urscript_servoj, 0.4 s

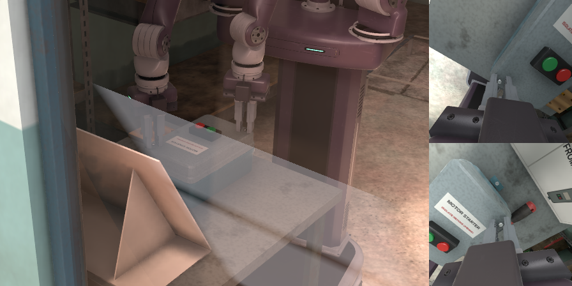R joints -5 44 27 66 0 43 -45, 542 -145 118, 0 0 -100, 77 -64 0, 15. L joints -31 28 32 96 -1 25 44, 381 -2 119, 0 1 -100, 22 -98 -1, 15. Torso joints 710. Base. Camera 1707 577 827, -79 -39 -46, -45 89 2
servoj([-0.0906, 0.7673, 0.4750, 1.1471, 0.0039, 0.7492, -0.7899]) # right
rq_move(215) # right
servoj([-0.5413, 0.4813, 0.5592, 1.6715, -0.0119, 0.4320, 0.7711]) # left
rq_move(215) # left
set_torso([0.710])
set_base([0.000, 0.000, 0.0000])

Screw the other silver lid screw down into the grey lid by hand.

servoj([-0.0933, 0.7687, 0.4847, 1.1328, -0.0021, 0.7545, -1.7332]) # right
servoj([-0.5379, 0.4916, 0.5533, 1.6766, -0.0058, 0.4196, 1.6991]) # left
set_torso([0.712])
set_base([0.000, 0.000, 0.0003])
